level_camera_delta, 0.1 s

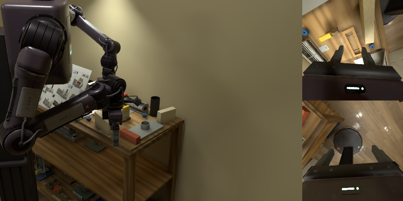R -110 588 959, 0 100 0, 21 0 -98, 110. L -190 632 1389, -1 100 0, -93 -1 -38, 52. Base. Camera 776, 2 41 91, 100 -6 0

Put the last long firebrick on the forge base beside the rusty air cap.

R500500500500500500500 L494512451499482499500 B500500500
